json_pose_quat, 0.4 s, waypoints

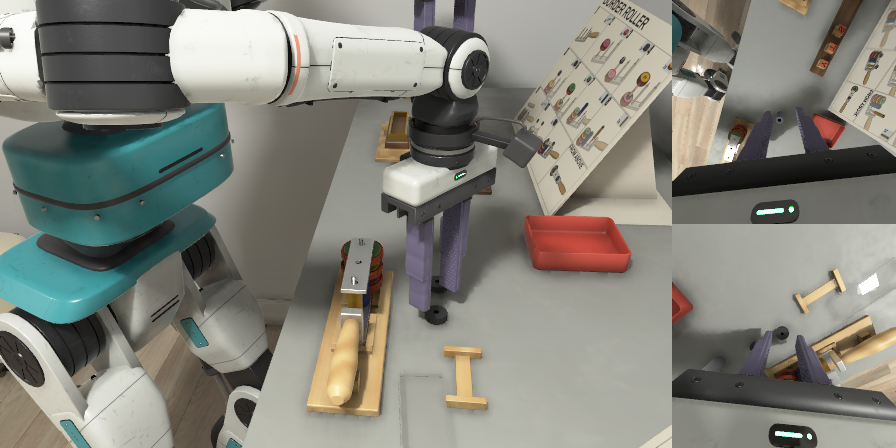R 482 20 867, 0 0 -100, -33 -94 0, 42. L 399 240 1040, 0 0 -100, 60 80 0, 42. Base. Camera 665 -502 1272, -44 74 -50, 87 49 -4
{"right": {"position": [0.482, 0.020, 0.867], "rotation": [0.000, 0.986, -0.168, -0.001], "gripper": 0.042}, "left": {"position": [0.399, 0.240, 1.040], "rotation": [0.001, 0.316, 0.949, 0.000], "gripper": 0.042}, "base": [0.000, 0.000, 0.000]}

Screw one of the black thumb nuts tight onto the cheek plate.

{"right": {"position": [0.483, 0.022, 0.835]}, "left": {"position": [0.399, 0.240, 1.039]}}
